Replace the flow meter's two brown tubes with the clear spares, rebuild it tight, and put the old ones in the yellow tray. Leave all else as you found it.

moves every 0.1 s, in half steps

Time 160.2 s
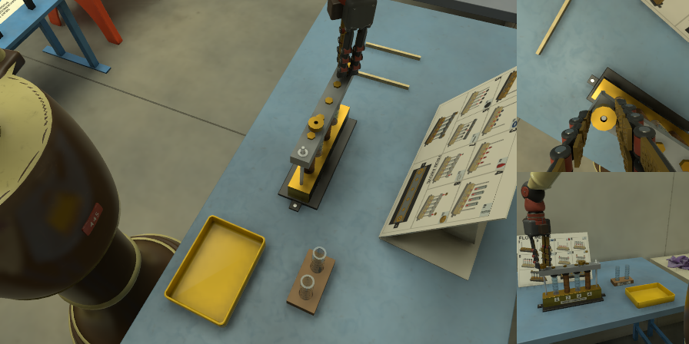C559 R538659412500600500517500401035e457530379

hold
hold
hold
R498496498500508500500
R498496498500546500500
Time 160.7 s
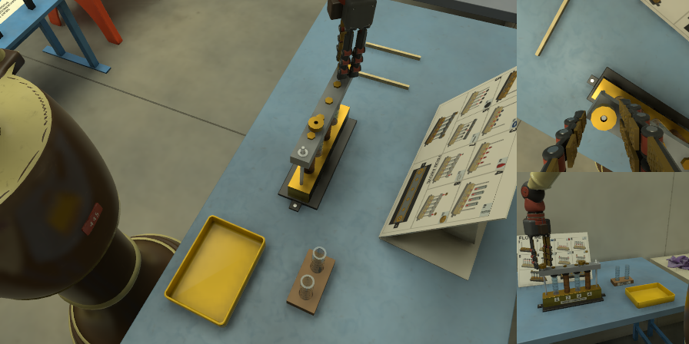C559 R538659412500600500511500401042e457530379

R496496497500588500500
R496496497500612500500
R496494499500616500500
R496494499500616500500
R496496499500616500500
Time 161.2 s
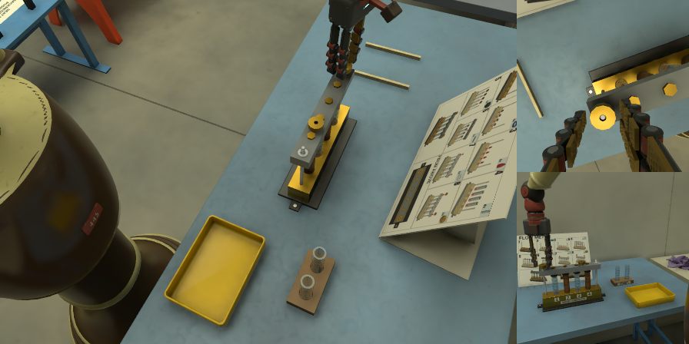C559 R538659412500600500423500436042e457530379

R496498497500616500500
R498496498500616500500
R498496498500618500500
R496496499500618500500
R496496499500616500500
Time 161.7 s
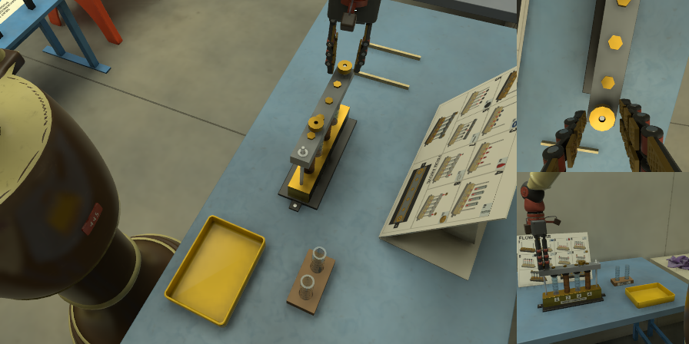C559 R538659412500600500406500534042e457530379

R496494499500616500500
R496494497500616500500
R496496497502616500500
R496496497502616498500
R496496497500616500500
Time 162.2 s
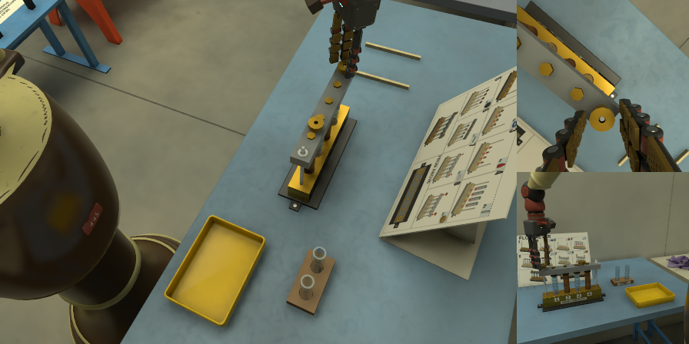C559 R538659412500600500472500596042e457530379

R496496499500616500500
R498496500500618500500
R496496499500618500500
R496496497502616500500
R496496497502616500500
